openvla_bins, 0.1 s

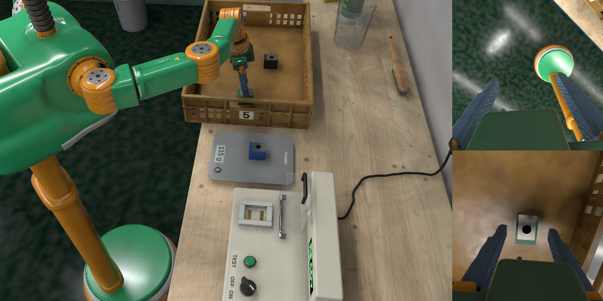R 55 -185 1192, 18 63 75, 4 76 -65, 56. L -310 -497 1170, 2 64 77, 63 59 -50, 80. Camera 870, -2 -64 -77

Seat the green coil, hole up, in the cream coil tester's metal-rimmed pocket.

129 132 133 128 128 128 180 128 128 128 128 128 128 255
